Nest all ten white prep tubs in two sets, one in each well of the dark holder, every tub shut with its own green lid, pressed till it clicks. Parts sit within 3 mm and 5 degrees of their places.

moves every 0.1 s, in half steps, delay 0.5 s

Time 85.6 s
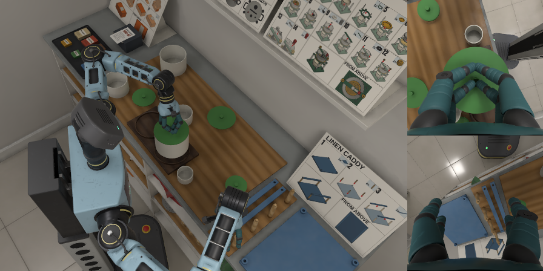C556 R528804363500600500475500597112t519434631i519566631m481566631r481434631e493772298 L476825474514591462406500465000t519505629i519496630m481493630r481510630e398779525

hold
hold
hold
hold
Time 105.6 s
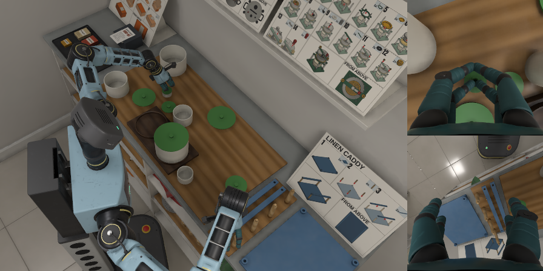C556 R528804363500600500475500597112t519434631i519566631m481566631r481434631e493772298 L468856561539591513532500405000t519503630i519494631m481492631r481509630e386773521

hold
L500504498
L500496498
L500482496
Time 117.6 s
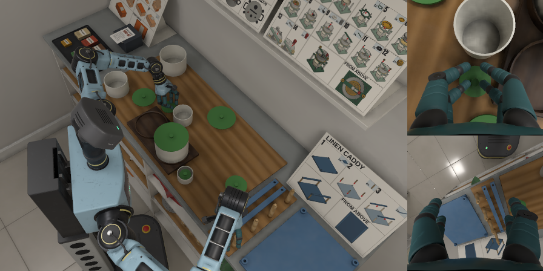C556 R528804363500600500475500597112t519434631i519566631m481566631r481434631e493772298 L471860535533591476441500420015t519516631i519484631m481484631r481516631e388778522

hold
Lt500495500i500505500r500496500
Lt500495500i500505500m500505500r500495500
Lt500495500i500505500m500505500
Lt500495500i500505500m500505500r500495500
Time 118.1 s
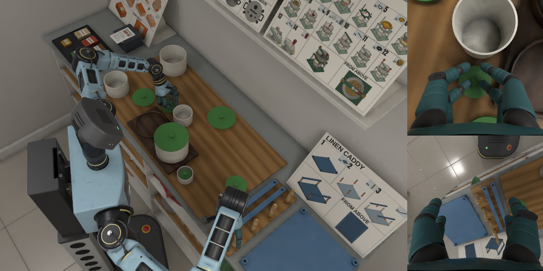C556 R528804363500600500475500597112t519434631i519566631m481566631r481434631e493772298 L471861535533591476441500419015t519516631i519485631m481484631r481516631e388779522

Lt500496500i500505500m500505500r500495500
Lm500505500r500495500
Lt500496498i500506498m500505498r500496498
Lt500487493i500518490m500518490r500483491
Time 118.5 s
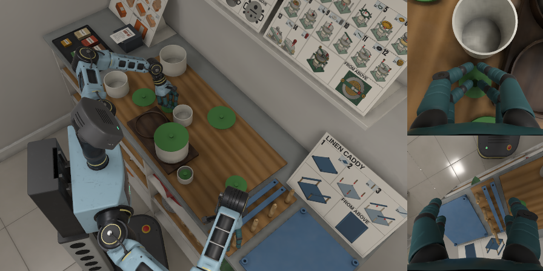C556 R528804363500600500475500597112t519434631i519566631m481566631r481434631e493772298 L471861535533591476441500420002t519509631i519491631m481489631r481511631e388779522

Lt500479487i500531479m500530479r500470480
L498502498t500474482i500538469m500538470r500462471
Lm500538469r500462470
Lt500475483
L498494498
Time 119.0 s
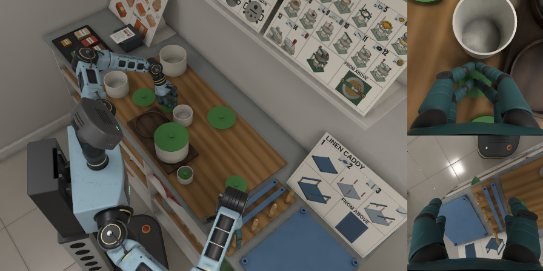C556 R528804362500600500475500597112t519434631i519566631m481566631r481434631e493772298 L471861536533591476441500420000t519505631i519494632m481492632r481508631e388778522

L498478498
L500450498
L502416496e477496490
L507396487500496500500
L516390476500492500500
L528402457498486502500
L543420435498478500500
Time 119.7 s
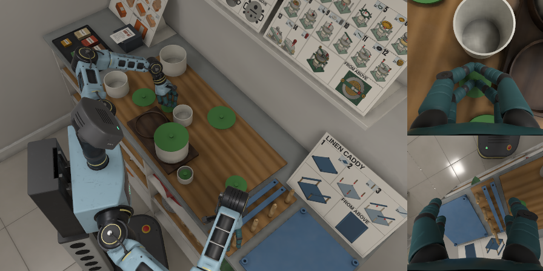C556 R528804363500600500475500597112t519434631i519566631m481566631r481434631e493772298 L470859535533591476441500420000t519503630i519494631m481493632r481508631e388778522

L552440416498472500500
L554452406500468500500
L552456400500466500500
L548458398500466498500
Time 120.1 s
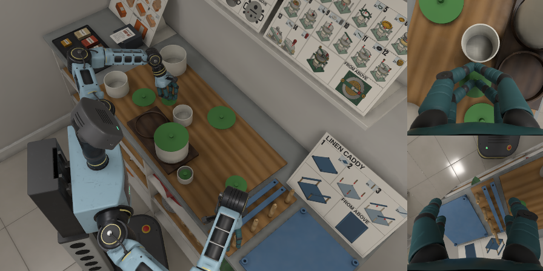C556 R528804363500600500475500597112t519434631i519566631m481566631r481434631e493772298 L472842533534591477443501418000t519503630i519494631m481493631r481508631e383777520

L543458397498466498500
L541460395498464498500
L537464392498464498500
L533470390500464498500
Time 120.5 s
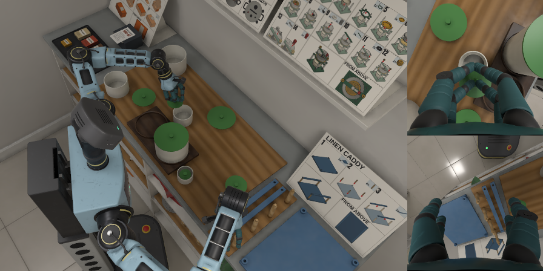C556 R528804363500600500475500597112t519434631i519566631m481566631r481434631e493772298 L481832519536592483458500409000t519503630i519494631m481493631r481508631e385776520

L527472389500464498500
L520474387498464500500e614518514
L516474388498464500500e629514505
L512474386498464500500e642508491
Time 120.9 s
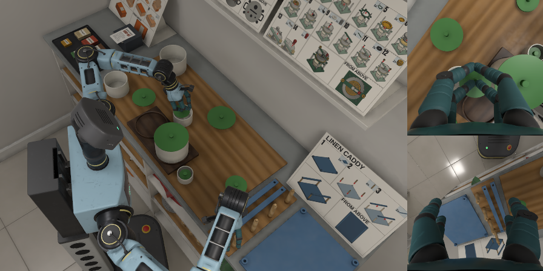C556 R528804362500600500475500597112t519434631i519566631m481566631r481434631e493772298 L489825502539592491478500402000t519503630i519494631m481493631r481508631e392777523

L506474385500464498500e649504478
L502474383500464498500
L496484388500466500500
L493500396500468500500
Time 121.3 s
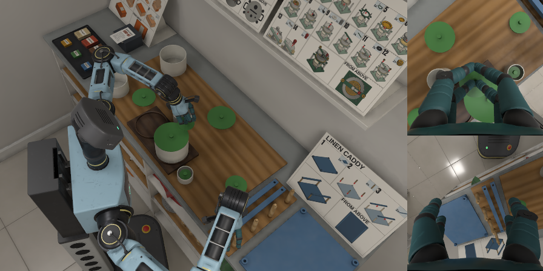C556 R528804362500600500475500597112t519434631i519566631m481566631r481434631e493772298 L494820482540591500499500400000t519503630i519494631m481493631r481508631e408781527

L491530410500472500500e606492441
L490564427500478500500e577500450
L490594447498484500500
L490612467498490500500
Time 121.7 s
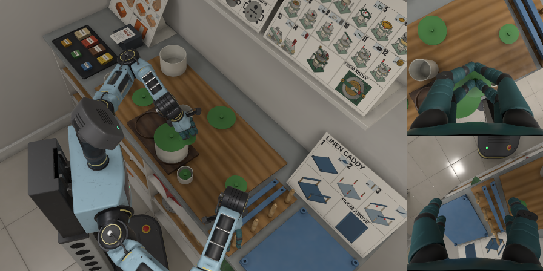C556 R528804362500600500475500597112t519434631i519566631m481566631r481434631e493772298 L496816463540591509521500402000t519503630i519494631m481493631r481508631e433782524

L492616481
L495614492
L496596498
L496570500
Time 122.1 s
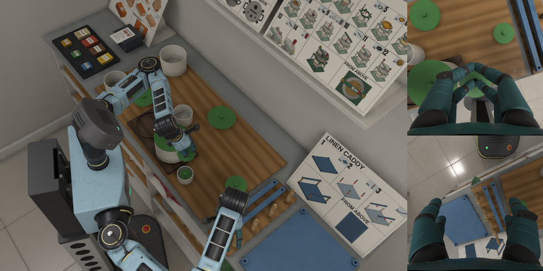C556 R528804362500600500475500597112t519434631i519566631m481566631r481434631e493772298 L495822447538591516537501407000t519503630i519494631m481493631r481508631e454781513

L496542500
L496520500
hold
L498502502
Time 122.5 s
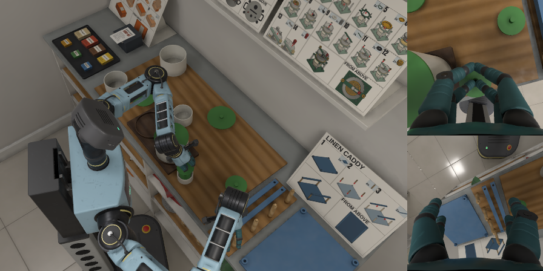C556 R528804362500600500475500597112t519434631i519566631m481566631r481434631e493772298 L494842444537591517540501408000t519503630i519494631m481493631r481508631e458789509

hold
hold
hold
hold
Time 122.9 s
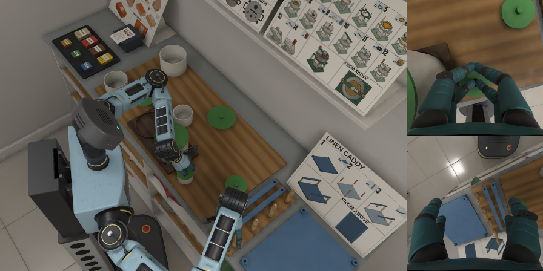C556 R528804362500600500475500597112t519434631i519566631m481566631r481434631e493772298 L494850444537591516540500408000t519503630i519494631m481493631r481508631e457794509

L496500502
hold
hold
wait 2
L498502500
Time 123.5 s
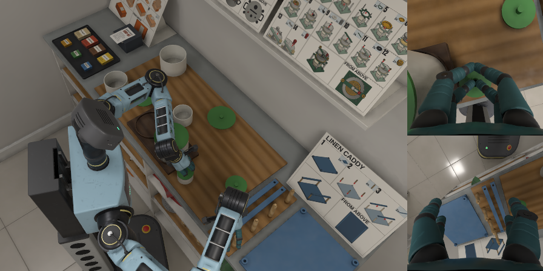C556 R528804362500600500475500597112t519434631i519566631m481566631r481434631e493772298 L494850444537591516539500408000t519503630i519494631m481493631r481508631e457794510

L496506502
L496512502
L498514502
L500514500
L500514500
